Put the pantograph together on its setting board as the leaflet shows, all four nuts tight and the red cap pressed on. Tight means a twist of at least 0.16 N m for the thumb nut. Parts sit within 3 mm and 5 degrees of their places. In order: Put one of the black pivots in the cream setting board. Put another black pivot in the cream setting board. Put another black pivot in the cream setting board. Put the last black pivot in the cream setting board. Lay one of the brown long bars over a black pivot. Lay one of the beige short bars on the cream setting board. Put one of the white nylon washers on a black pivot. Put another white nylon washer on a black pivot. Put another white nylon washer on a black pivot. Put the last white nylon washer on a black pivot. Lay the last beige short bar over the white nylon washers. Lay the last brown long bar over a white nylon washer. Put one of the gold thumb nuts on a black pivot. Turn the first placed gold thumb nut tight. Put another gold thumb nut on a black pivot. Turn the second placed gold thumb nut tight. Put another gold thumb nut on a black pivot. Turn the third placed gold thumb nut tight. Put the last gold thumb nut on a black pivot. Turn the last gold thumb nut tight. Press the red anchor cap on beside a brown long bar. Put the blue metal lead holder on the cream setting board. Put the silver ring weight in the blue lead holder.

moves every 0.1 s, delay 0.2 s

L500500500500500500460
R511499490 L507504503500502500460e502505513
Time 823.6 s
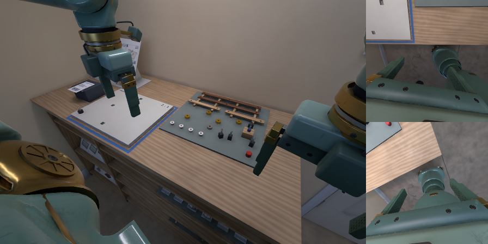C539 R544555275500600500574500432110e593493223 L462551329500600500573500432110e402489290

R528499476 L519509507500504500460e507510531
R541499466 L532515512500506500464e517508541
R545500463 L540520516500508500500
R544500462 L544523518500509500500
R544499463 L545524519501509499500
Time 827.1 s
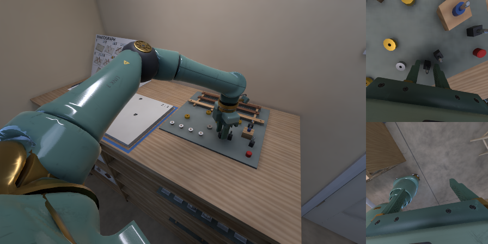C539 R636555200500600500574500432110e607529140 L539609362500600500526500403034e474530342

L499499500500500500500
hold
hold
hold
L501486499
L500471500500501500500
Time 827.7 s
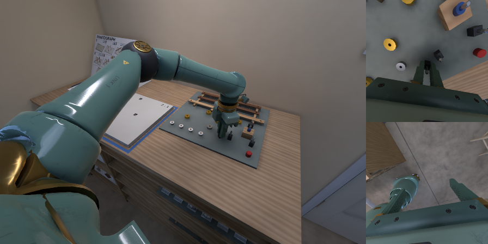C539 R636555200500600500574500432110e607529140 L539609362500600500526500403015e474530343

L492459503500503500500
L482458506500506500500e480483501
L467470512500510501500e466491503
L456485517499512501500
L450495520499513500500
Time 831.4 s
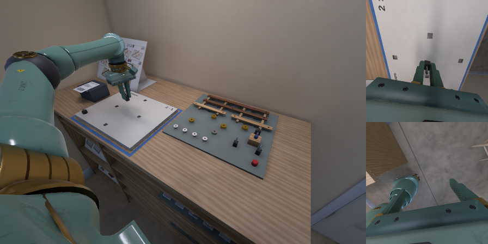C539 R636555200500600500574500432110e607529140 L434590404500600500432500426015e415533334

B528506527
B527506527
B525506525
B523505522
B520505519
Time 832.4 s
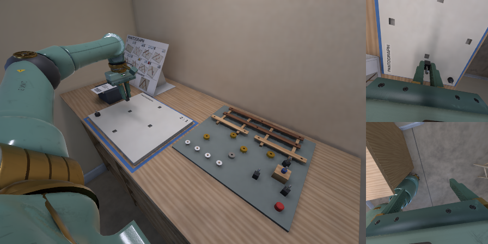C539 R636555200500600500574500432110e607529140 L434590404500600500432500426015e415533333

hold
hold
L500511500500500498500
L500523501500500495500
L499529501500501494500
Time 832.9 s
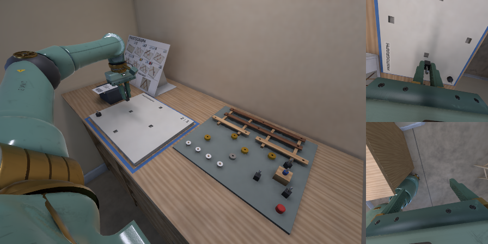C539 R636555200500600500574500432110e607529140 L434590404500600500432500426015e415533334

L500528502501501494500
L500523501501500495500
L500515500501500497500e500500501
L500507499
hold
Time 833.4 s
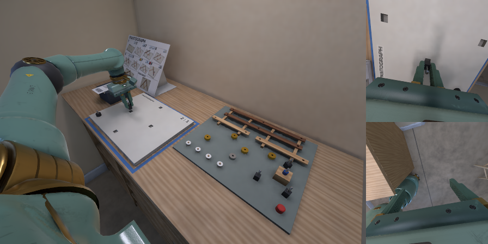C539 R636555200500600500574500432110e607529140 L434603404509600500432506427015e415537334

L499500500
hold
hold
L500500499
L500502499
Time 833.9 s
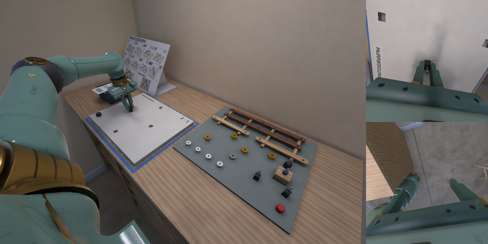C539 R636555200500600500574500432110e607529140 L434606405510599501432508427015e415536334

L500504499
L499504500
L498502500
hold
L498500500
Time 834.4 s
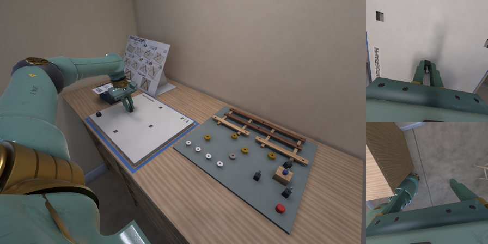C539 R636555200500600500574500432110e607529140 L434607404510599501432507427015e415537334

L498500499500500501500
L499502500500500503500
L500504500500500504500
L501504500500500505500
L501503500500500505500e506495504
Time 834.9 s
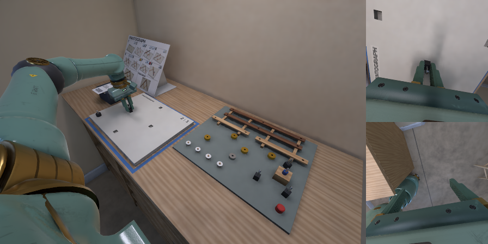C539 R636555200500600500574500432110e607529140 L434608404509600501432506427015e415537335

L501502500499500505500
L501501500500500503500
hold
L500501500500500500500
hold
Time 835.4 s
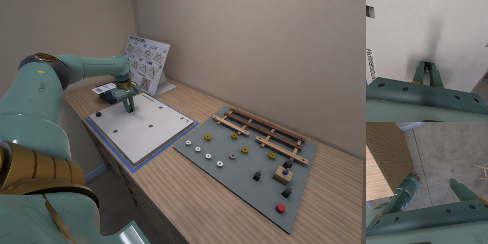C539 R636555200500600500574500432110e607529140 L434609404500600500432500427015e418535336

L500501500500500500517
hold
hold
hold
hold
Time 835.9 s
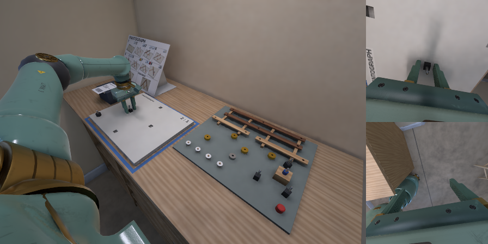C539 R636555200500600500574500432110e607529140 L434609404500600500432500427032e419535336

hold
L500484499
L500468499
L504463496500496500500
L509467491500492500500
L517477485499487500500
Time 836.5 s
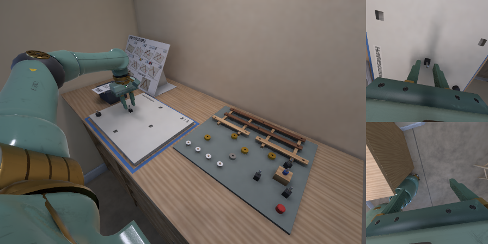C539 R636555200500600500574500432110e607529140 L434601404500600501432501427032e417533335

L522487481499483500505
L525495478499481500500
L525498476500480500497
L526499476500480500500
L526500476499481500500
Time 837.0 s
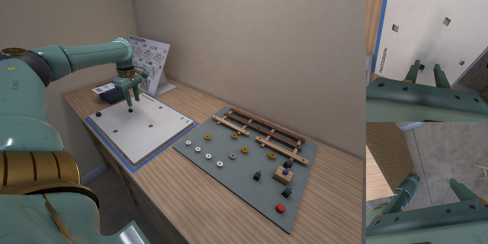C539 R636555200500600500574500432110e607529140 L445592395500600501455500411037e412531332

L526500477499481500500
L526500477499481499500
L526500477499481499500e501499501
L526500476499480500500
L526500476499480500500
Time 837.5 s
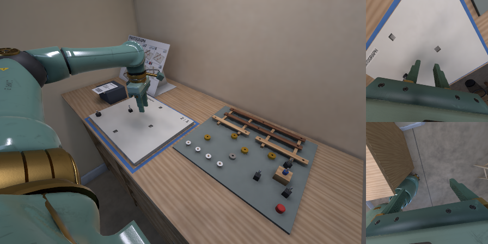C539 R636555200500600500574500432110e607529140 L459592383500600501489501401034e410531330

L526499477500481499500
L525499478500482499500
L525500478500481500500
L526500477499481500500
L527500477499481499500
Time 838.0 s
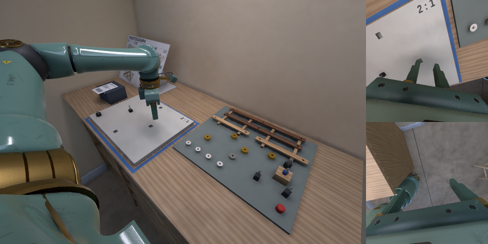C539 R636555200500600500574500432110e607529140 L473592371500600501525501403034e413527331

L526500478500481499500e516487505
L526499479500481499500
L526499478499481499500
L526499478499481500500
L526500477500481500500
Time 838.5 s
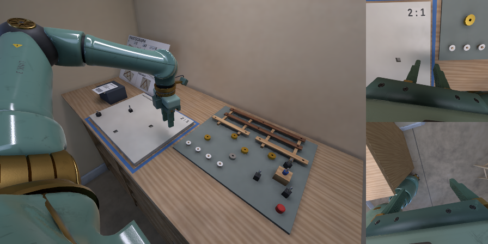C539 R636555200500600500574500432110e607529140 L487592360500600500557501418034e421519334

L525500477500481499500
L525499477500481499500e524485501
L526499477500481499500e527487501
L526500477500481499500
L525500477499481499500
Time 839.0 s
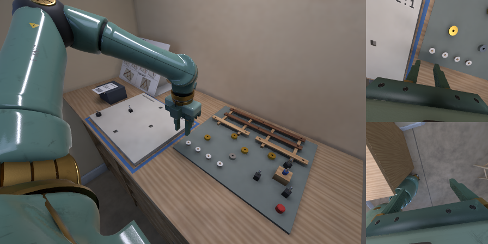C539 R636555200500600500574500432110e607529140 L501592348499600501582501443034e435508336

L523501479499482500500e526491499
L520502483500485500500e521497501
L511502490500491499500e510502502
hold
L500500499
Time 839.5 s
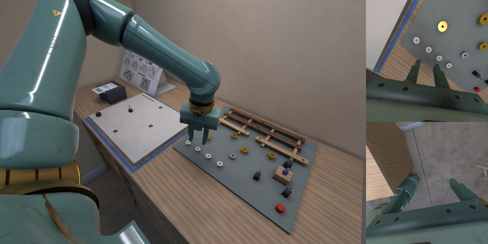C539 R636555200500600500574500432110e607529140 L513593337499600500596501471034e450503335

hold
B500500499
B500500491
B500500477
B499500461
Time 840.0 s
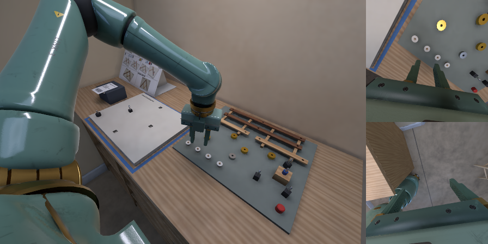C539 R636555200500600500574500432110e607529140 L514594337500600500596500472034e450503335

B498500448
B498500438
B498500432
B498500430
B498500434
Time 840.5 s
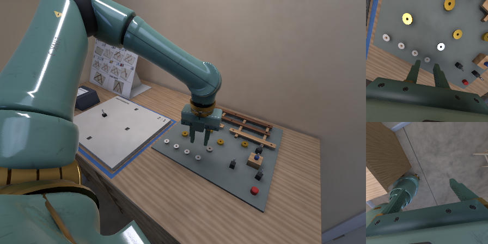C539 R636555200500600500574500432110e609529144 L514594337500600500596500472034e447503335

B499500443
B499500454
B499500469
B499500485
hold
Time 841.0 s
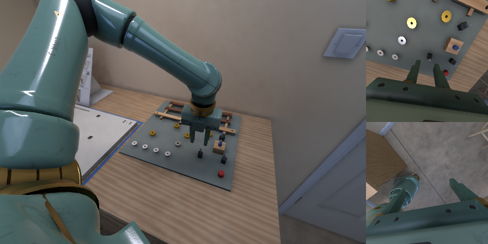C539 R636555200500600500574500432110e608529142 L514594337500600500596500472034e449503335

hold
hold
hold
hold
hold
L498511501e499512506
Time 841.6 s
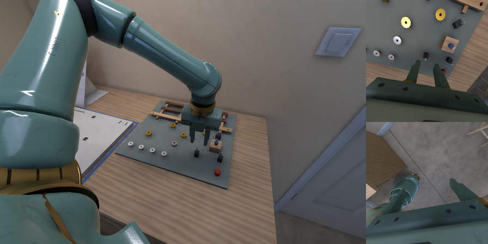C539 R636555200500600500574500432110e607529140 L514594337500600500596500472034e450503336

L497523502e498522511
L497530502500499500500
L498530501
L499523500
L500515500
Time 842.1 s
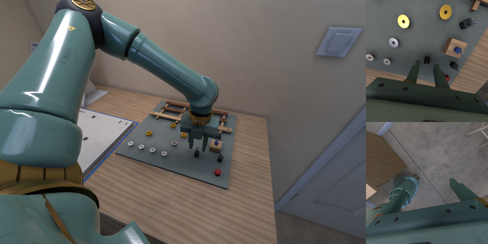C539 R636555200500600500574500432110e607529140 L513603337500600500596500473034e451510339

L500507500
hold
hold
L500499499500500500466
hold
hold
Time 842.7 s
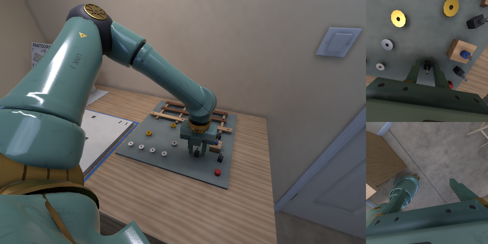C539 R636555200500600500574500432110e607529140 L513609338500600500596500473034e453513340

hold
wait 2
L499483500
L499466502e486487494
L495456511500503500500
L490458522500506500500
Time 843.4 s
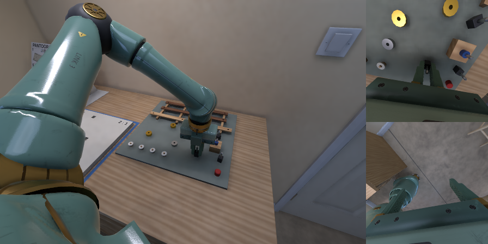C539 R636555200500600500574500432110e607529140 L513607337500600500596500473015e452512340

L484471537500508501500
L480487549500509501500
L478497554500510501500e485518505
L478500554500510501500
L477501554501510500500
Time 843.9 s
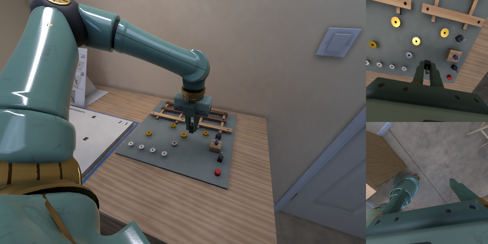C539 R636555200500600500574500432110e607529140 L507590352500600500593500463015e441509337

L477501554501510500500
L477500554501510500500
L477500553501511500500
L477500553501511501500
L477500552501510501500
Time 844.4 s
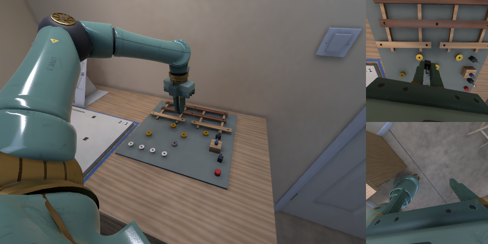C539 R636555200500600500574500432110e607529140 L495590381501600499584499446015e438517340

L481500545501508500500
L485500535501506500500
L491500519502504500500
L497500506
L499499501
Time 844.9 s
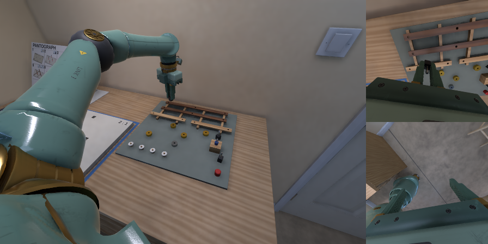C539 R636555200500600500574500432110e607529140 L485590405500600499574499433015e448525343

hold
hold
hold
B499502508
B498506523
